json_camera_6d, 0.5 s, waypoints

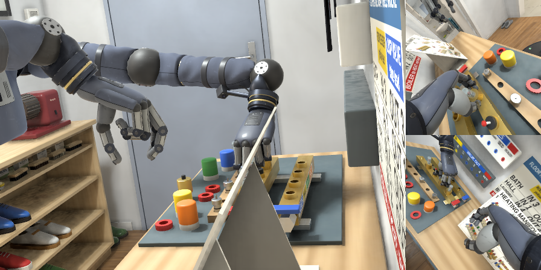R -111 29 817, 14 97 22, 99 -15 5, 40, tips 15 19 124, 24 74 125, 7 74 125, -10 40 66, -22 39 59. L 103 86 1059, 13 97 21, 46 -25 85, 24, tips 15 -28 124, 24 -66 125, 6 -67 125, -10 -43 56, -22 -42 51. Base. Camera 399, -14 -97 -21
{"right": {"position": [-0.111, 0.029, 0.817], "rotation": [-0.085, -0.205, 0.975, 0.987, -0.154, 0.054], "gripper": 0.040, "thumb": [0.015, 0.019, 0.124], "index": [0.024, 0.074, 0.125], "middle": [0.007, 0.074, 0.125], "ring": [-0.010, 0.040, 0.066], "little": [-0.022, 0.039, 0.059]}, "left": {"position": [0.103, 0.086, 1.059], "rotation": [-0.878, 0.017, 0.479, 0.461, -0.246, 0.853], "gripper": 0.024, "thumb": [0.015, -0.028, 0.124], "index": [0.024, -0.066, 0.125], "middle": [0.006, -0.067, 0.125], "ring": [-0.010, -0.043, 0.056], "little": [-0.022, -0.042, 0.051]}, "base": [0.000, 0.000, 0.000]}

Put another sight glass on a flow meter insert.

{"right": {"position": [-0.110, 0.029, 0.816], "rotation": [-0.085, -0.206, 0.975, 0.987, -0.153, 0.053], "gripper": 0.040, "thumb": [0.015, 0.019, 0.124], "index": [0.024, 0.075, 0.125], "middle": [0.007, 0.074, 0.124], "ring": [-0.010, 0.041, 0.066], "little": [-0.021, 0.039, 0.059]}, "left": {"position": [0.104, 0.084, 1.056], "rotation": [-0.990, 0.127, 0.060, 0.031, -0.215, 0.976], "gripper": 0.029, "thumb": [0.015, -0.025, 0.125], "index": [0.024, -0.070, 0.125], "middle": [0.006, -0.071, 0.125], "ring": [-0.010, -0.043, 0.056], "little": [-0.022, -0.042, 0.051]}, "base": [0.000, 0.000, 0.000]}
